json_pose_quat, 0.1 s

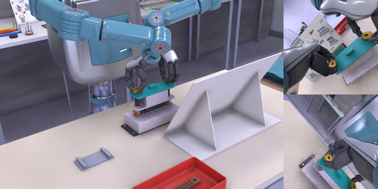R 421 -70 164, 0 0 -100, -98 -19 0, 22, tips 14 28 124, 24 66 125, 6 66 125. L 420 70 163, 0 0 -100, -100 0 0, 23, tips 15 -26 124, 23 -63 125, 6 -64 125. Base. Camera 1405 -694 713, -75 49 -44, 56 83 -3
{"right": {"position": [0.421, -0.070, 0.164], "rotation": [0.001, -0.770, 0.638, -0.001], "gripper": 0.022, "thumb": [0.014, 0.028, 0.124], "index": [0.024, 0.066, 0.125], "middle": [0.006, 0.066, 0.125]}, "left": {"position": [0.420, 0.070, 0.163], "rotation": [0.001, 0.707, -0.707, -0.002], "gripper": 0.023, "thumb": [0.015, -0.026, 0.124], "index": [0.023, -0.063, 0.125], "middle": [0.006, -0.064, 0.125]}, "base": [0.000, 0.000, 0.000]}

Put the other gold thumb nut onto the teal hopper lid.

{"right": {"position": [0.422, -0.071, 0.162], "rotation": [0.001, -0.592, 0.806, -0.001], "gripper": 0.007, "thumb": [0.017, 0.044, 0.119], "index": [0.022, 0.056, 0.123], "middle": [0.006, 0.060, 0.122]}, "left": {"position": [0.420, 0.069, 0.161], "rotation": [0.000, 0.515, -0.857, -0.004], "gripper": 0.008, "thumb": [0.016, -0.040, 0.121], "index": [0.022, -0.055, 0.123], "middle": [0.006, -0.058, 0.123]}}
